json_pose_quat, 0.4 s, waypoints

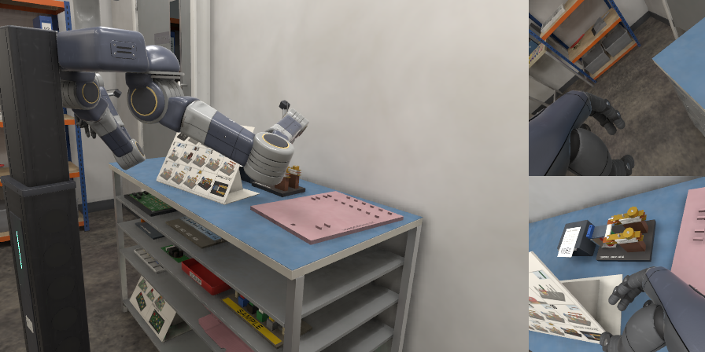R 508 -154 179, -24 87 -43, 87 -1 -50, 36, tips 15 21 125, 24 72 126, 7 72 125, -10 40 66, -21 39 60. L 263 536 193, 0 0 -100, -18 -98 0, 35, tips 16 -22 124, 24 -72 125, 7 -72 126, -10 -40 66, -22 -39 59. Base. Camera -415 -967 428, 74 62 -25, 65 -76 4
{"right": {"position": [0.508, -0.154, 0.179], "rotation": [0.499, -0.686, -0.496, -0.187], "gripper": 0.036, "thumb": [0.015, 0.021, 0.125], "index": [0.024, 0.072, 0.126], "middle": [0.007, 0.072, 0.125], "ring": [-0.010, 0.040, 0.066], "little": [-0.021, 0.039, 0.060]}, "left": {"position": [0.263, 0.536, 0.193], "rotation": [0.001, 0.996, -0.093, 0.001], "gripper": 0.035, "thumb": [0.016, -0.022, 0.124], "index": [0.024, -0.072, 0.125], "middle": [0.007, -0.072, 0.126], "ring": [-0.010, -0.040, 0.066], "little": [-0.022, -0.039, 0.059]}, "base": [0.000, 0.000, 0.000]}

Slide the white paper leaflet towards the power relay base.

{"right": {"position": [0.506, -0.167, 0.188], "rotation": [0.499, -0.685, -0.497, -0.186], "gripper": 0.037, "index": [0.024, 0.073, 0.126], "middle": [0.006, 0.072, 0.125], "little": [-0.022, 0.039, 0.060]}, "left": {"thumb": [0.016, -0.021, 0.124], "ring": [-0.010, -0.040, 0.065], "little": [-0.021, -0.039, 0.059]}}
